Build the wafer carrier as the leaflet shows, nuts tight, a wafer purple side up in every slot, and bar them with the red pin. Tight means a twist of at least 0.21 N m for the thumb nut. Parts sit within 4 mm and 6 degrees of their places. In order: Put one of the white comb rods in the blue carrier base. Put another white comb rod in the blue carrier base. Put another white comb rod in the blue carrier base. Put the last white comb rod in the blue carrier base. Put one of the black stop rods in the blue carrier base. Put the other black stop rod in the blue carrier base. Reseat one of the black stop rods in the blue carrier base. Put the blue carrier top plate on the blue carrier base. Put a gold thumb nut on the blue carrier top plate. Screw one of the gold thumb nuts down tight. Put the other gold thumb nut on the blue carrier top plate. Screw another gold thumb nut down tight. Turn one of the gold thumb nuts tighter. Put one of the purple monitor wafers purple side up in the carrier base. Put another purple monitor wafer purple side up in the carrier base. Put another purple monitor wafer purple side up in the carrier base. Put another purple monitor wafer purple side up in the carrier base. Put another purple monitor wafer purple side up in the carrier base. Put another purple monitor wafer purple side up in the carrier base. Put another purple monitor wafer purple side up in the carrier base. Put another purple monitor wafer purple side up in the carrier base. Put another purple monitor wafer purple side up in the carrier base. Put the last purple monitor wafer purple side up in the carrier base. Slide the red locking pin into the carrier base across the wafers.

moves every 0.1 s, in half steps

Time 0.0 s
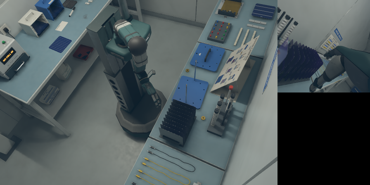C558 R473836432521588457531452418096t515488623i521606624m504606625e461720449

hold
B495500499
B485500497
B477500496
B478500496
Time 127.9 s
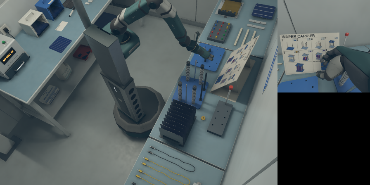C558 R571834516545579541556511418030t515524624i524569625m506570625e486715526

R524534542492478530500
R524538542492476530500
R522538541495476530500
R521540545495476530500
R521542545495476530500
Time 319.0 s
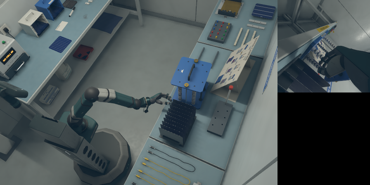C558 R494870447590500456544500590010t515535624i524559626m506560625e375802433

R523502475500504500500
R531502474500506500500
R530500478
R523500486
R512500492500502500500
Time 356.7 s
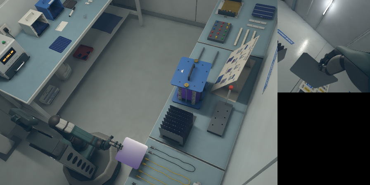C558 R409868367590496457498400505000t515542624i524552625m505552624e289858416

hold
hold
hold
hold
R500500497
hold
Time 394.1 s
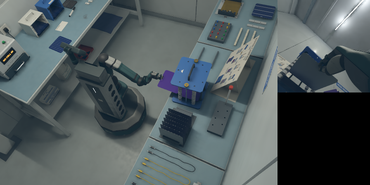C558 R483871501590490457492401506000t515541624i524550626m505551625e368857550

R506500500500500500500i496488495
R513502498
R517502496
R517502493
R521502492
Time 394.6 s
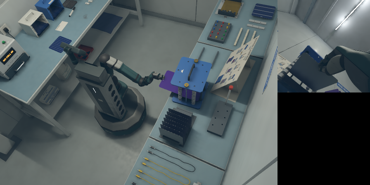C558 R486871500590490457492401506000t515541624i523551626m505550625e371858549

R525504487
R529506485502500504500
R534510482505500510500
R538510481508500512500
R542510476508500512500
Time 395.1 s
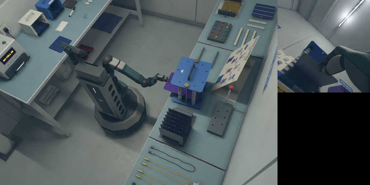C558 R495873496590497457498400503000t515541624i523551626m505550625e377858546

R542506476508500512500
R540504476507500514500
R537500479507500514500
R534500482506500511500
R528500487505500510500
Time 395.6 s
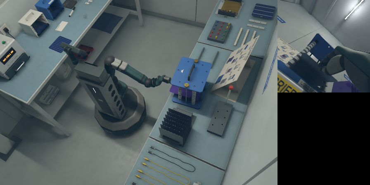C558 R505875490590509457509400497000t515540624i523550626m505550625e381859544

R519500490
R514500493502500504500
R510500495502500504500
hold
hold
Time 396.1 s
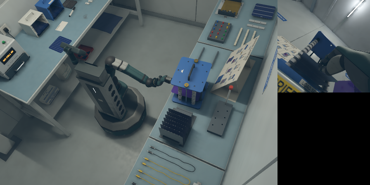C558 R508874489590512457512401496000t515540624i523550626m505550625e383860543

hold
R503500497501500501500
R505500491
R506500490500502503500t502521491
R507500493
R505500494
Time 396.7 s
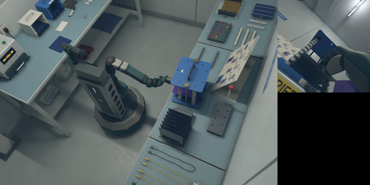C558 R509874488589513457513401495000t514540624i523550626m505550625e383860543

hold
R501500496
hold
hold
hold
R503500497
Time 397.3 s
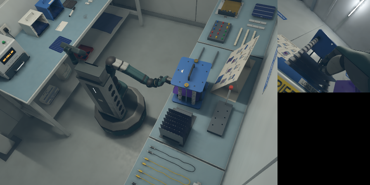C558 R509874487589513457513401495000t514540624i523550626m505550625e384860542

R507500495499502501500
R510500495
R508500497
R507500495
R507500495
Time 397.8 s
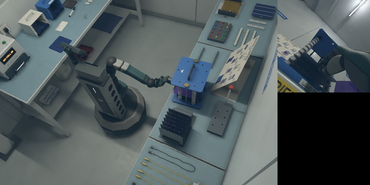C558 R511874486589514456513401496000t514540624i523550626m505550625e385861542

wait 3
R500500497500500500500t501511496i499494498m500495497
Rt500501500i500499500m500499500
R500500497503500500500t500498500i500503500m500502500
Rt500496500i500507501m500504500
Rt500494500i499510500m500508500
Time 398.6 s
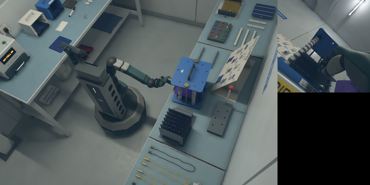C558 R511874486589514457513401495002t515536624i523553626m506553625e386861542

R497500500501500499500t500494500i501512500
R490500505t500499500i501507498
R482498508i501502499m501502500
R481494510i500498500
R483490507i500498500
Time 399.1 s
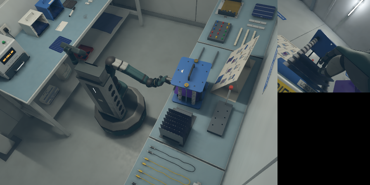C558 R508873487589514457512401494011t515534624i524560626m506560625e383860543

R492486503
R500486500
R511490496
R517496493
R519500490
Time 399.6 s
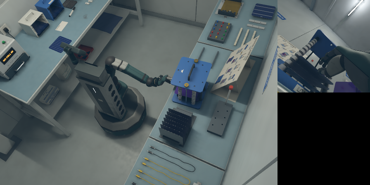C558 R510871487589514457513401494010t515534624i524559625m507560625e383860543

R518500492
R514500493
R511502496
R507500498
R504500498
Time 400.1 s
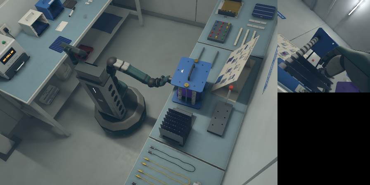C558 R513871485589514457513401494010t515534624i524559625m507560625e386861541

R501498499
hold
R499500501
R496500502
R496500502
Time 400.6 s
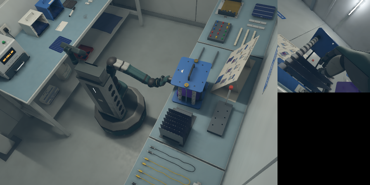C558 R513871485589514457513401494010t515534624i524559625m507560625e386861541

hold
hold
hold
R486500507m500499500
R475500513
R466498520499500501500
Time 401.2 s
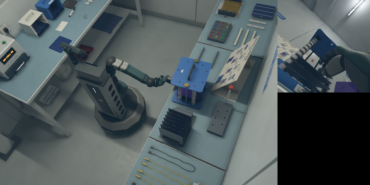C558 R510871487589514457512401494010t515534624i524559625m507559625e383860543

R470500527497500503500
R490498545491500510500
R518498564480500520500
R538496584472500526500
R547496595466498526500
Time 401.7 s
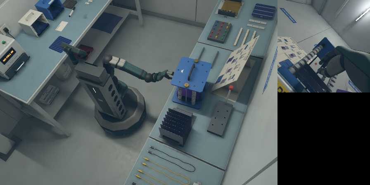C558 R510871500587519455525403507010t515534625i524559625m507559625e377858547

R552496602462496528500
R554498604461496526500
R553498606459494525500
R553498606458494524500
R553498606456492523500
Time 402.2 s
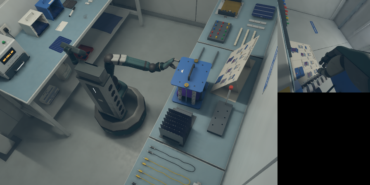C558 R523870524584522451545420540010t515534625i524559625m507559625e380859549

R553498606455492521500
R552500607454490518500
R551498609453490517500
R552500607453490517500
R550500606453488514500
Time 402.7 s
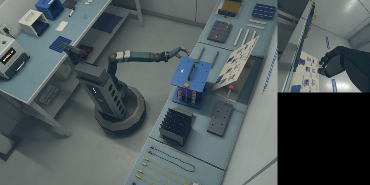C558 R537870550584516449552452571010t515534625i524559625m507559625e390861553

R550500606451488513500
R550500606451488510500
R547500601452488509500
R544500592456488507500
R534500570469490505500
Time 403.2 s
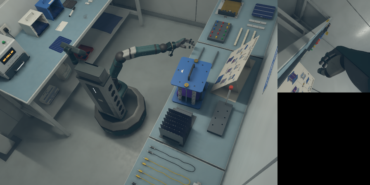C558 R550869574588503453547491588010t515534625i524559625m507559625e403867559

R523500547482494503500
R510498522
hold
R499500504
hold
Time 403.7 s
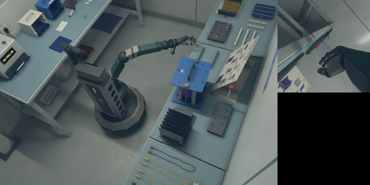C558 R553869580590501456544499590010t515534625i524559625m507559625e407870561

hold
hold
B499500500
B494500500
B487500500
B479500500
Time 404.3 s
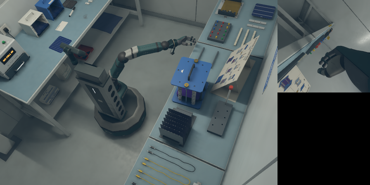C558 R552869578590501456544499590010t515534625i524559625m507559625e406870558

B473500500
B466500500
B460500501
B453500501
B448500501
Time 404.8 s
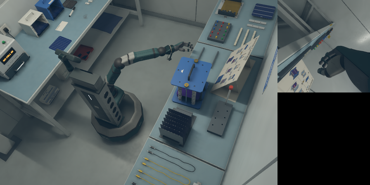C558 R544869562590501456544499590010t515534625i524559625m507559625e398870542

B443500500
B438500500
B434500501
B431500501
B428500501
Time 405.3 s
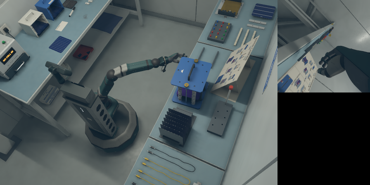C558 R530869533590501456544499590010t515534625i524559625m507559625e384870513

B426500501
B424500501
B424500501
B423500501
B424500501
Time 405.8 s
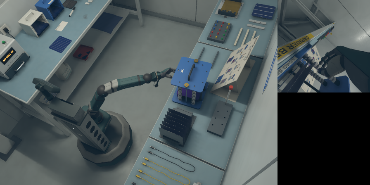C558 R513869498590501457543498590010t515534625i524559625m507559625e367870477

B426500500
B427500500
B430500501
B433500501
B438500501
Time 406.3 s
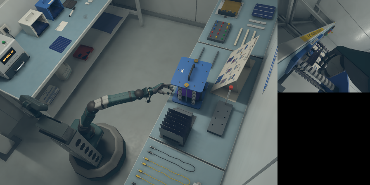C558 R497869465590501457543498590010t515534625i524559625m507559625e351870444

B442500500
B447500500
B452500500
B458500501
B464500501
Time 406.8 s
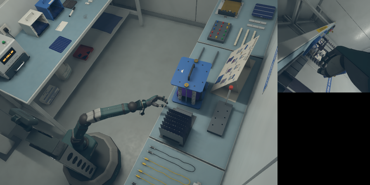C558 R486869441590501457543498590010t515534625i524559625m507559625e340870420

B471500500
B478500500
B485500500
B493500500
hold
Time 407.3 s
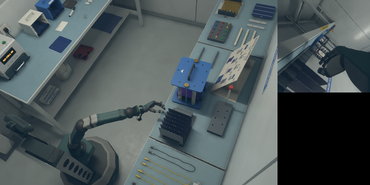C558 R481869432590501457543498590010t515534625i524559625m507559625e335870410

hold
hold
hold
R501500499
R509502492
R520504486497502500500
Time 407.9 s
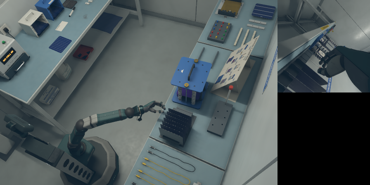C558 R482869431590501457543499590010t515534625i524559625m507559625e336870410

R536504478497504500500
R545506473497506500500
R540504476
R527502484
R514498493
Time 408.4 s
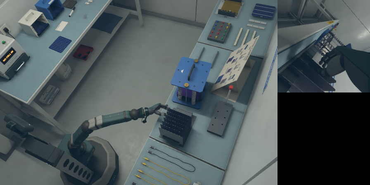C558 R491870425588500453547500588010t515534625i524559625m507559625e345876410

R507500498
hold
R500502500500500500500t501505500i500495500m500495500
hold
Rt500505500i500495500m500495500
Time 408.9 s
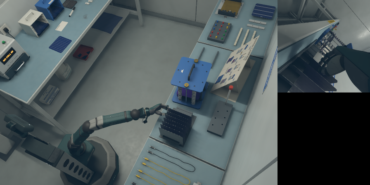C558 R492870425588500453547500588003t515537625i524556625m507555625e346877410

Rt500505500i500495500m500495500
Rt500502499i500499499m500499499
Rt501510496i499495498m499495497
Rt502518492i498493496m499492495
Rt502521491i497490496m499490495
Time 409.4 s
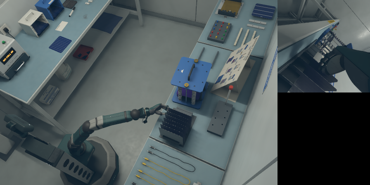C558 R492870425588500453547500588000t515541624i524553625m506553625e346877410

hold
R500496500
R500484500
R500470500
R499454499
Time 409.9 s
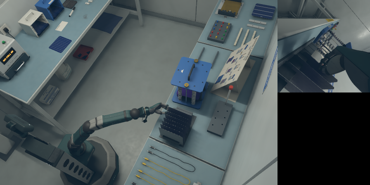C558 R492866425588500453547500588000t515542624i523552625m507552625e346877410

R493446502501500499500
R471454512500498497500
R445468523500496497500
R418480532500494500500
R403490537500492500500
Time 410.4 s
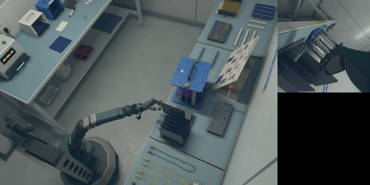C558 R479857431590499457543500590000t515542624i523552625m507552625e337870410

R393492542500490500500
R395494540501490501500
R399494542500490503500
R406494537501490501500
R420496520506492500500
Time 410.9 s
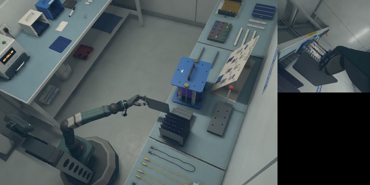C558 R453856441594499465535499594000t515542624i523552625m507552625e312860407

R438498498513496498500
R447500464528502493500
R446502431543506485500
R446504410554508481500
R449506401558508479500
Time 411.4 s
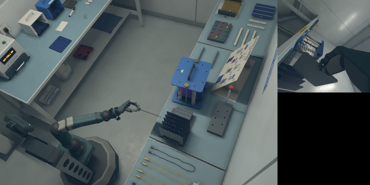C558 R439856428592501462536464586000t515542624i523552625m507552625e295857402

R452506394558506477500
R455508391558506474500
R456512389556504472500
R456512386554502473500
R456514386551500473500
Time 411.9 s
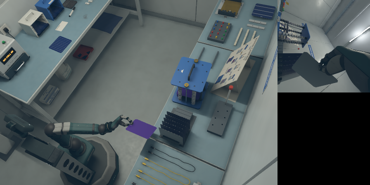C558 R426859401592499460523420556000t515542624i523552625m507552625e285857401

R456514386548498473500
R456516386545498473500
R455518385542498476500
R453518387538498478500
R453518387537498479500
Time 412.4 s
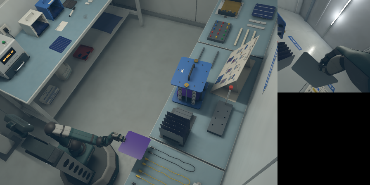C558 R414863375592493462502402522000t515542624i523552625m507552625e284857403

R454518392533500484500
R456516399529502488500
R464510420519504493500
R477508445513506498500
R488504468t502519492i499492497
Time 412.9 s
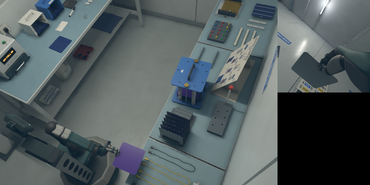C558 R405866357591494459495400503000t515542624i523552625m507552625e285857405

hold
hold
hold
hold
hold
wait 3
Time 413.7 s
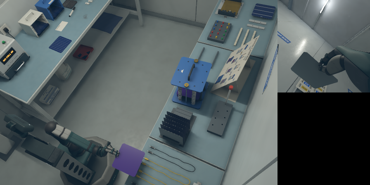C558 R405866355591494459495400503000t515542624i524552625m507552625e285857405

B501500500
B506500500
B514500500
R501500501 B522500500
B528500500
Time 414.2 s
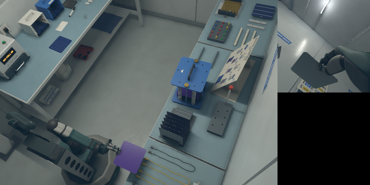C558 R407866361591494459495400503000t515542624i524552625m507552625e287857410

B535500500
B542500500
B548500500
B553500501
B559500501
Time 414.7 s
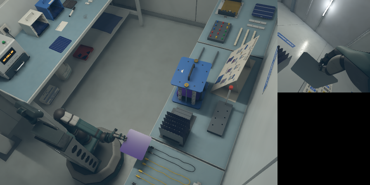C558 R418866383591494459495400503000t515542624i524552625m507552625e296857430

B564500500
B568500500
B570500500
B573500501
B575500500
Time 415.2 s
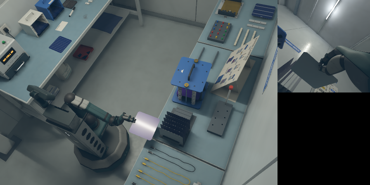C558 R433866416591494459495400503000t515542624i524552625m507552625e311857461

B576500500
B576500500
B576500501
B575500501
B573500501
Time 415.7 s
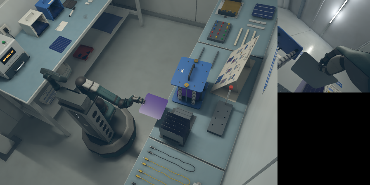C558 R449866452591494459495400503000t515542624i524552625m507552625e327857497

B570500500
B567500500
B563500500
B558500500
B553500500
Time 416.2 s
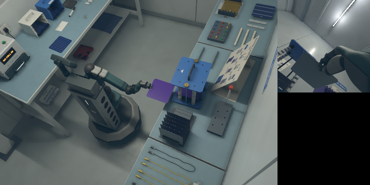C558 R463866482591494459495400503000t515542624i524552625m507552625e342857528

B548500500
B541500500
B535500500
B528500501
B521500501
